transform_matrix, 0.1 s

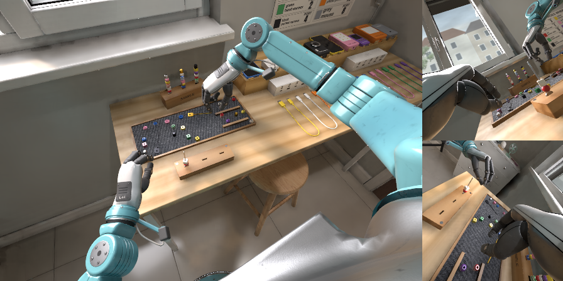R 551 -270 90, 0 1 -100, 22 97 1, 9, tips 15 29 125, 15 64 125, 6 44 74. L 484 -27 60, 64 -49 -59, -60 15 -78, 2, tips 15 -38 124, 21 -55 125, 4 -56 125. Base. Camera 166 -36 523, 52 -29 -80, -49 -87 0
right matrix: -0.975 0.224 -0.002 0.551 0.224 0.974 0.009 -0.270 0.004 0.008 -1.000 0.090; gripper: 0.009; thumb: 0.015 0.029 0.125; index: 0.015 0.064 0.125; middle: 0.006 0.044 0.074
left matrix: -0.469 -0.603 0.645 0.484 -0.860 0.146 -0.489 -0.027 0.201 -0.784 -0.587 0.060; gripper: 0.002; thumb: 0.015 -0.038 0.124; index: 0.021 -0.055 0.125; middle: 0.004 -0.056 0.125
base: 0.000 0.000 0.000

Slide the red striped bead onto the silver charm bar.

right matrix: -0.986 0.164 -0.006 0.567 0.164 0.986 0.001 -0.295 0.006 0.000 -1.000 0.069; thumb: 0.015 0.030 0.125
left matrix: -0.470 -0.603 0.645 0.485 -0.860 0.146 -0.490 -0.026 0.202 -0.784 -0.587 0.059; index: 0.021 -0.056 0.125
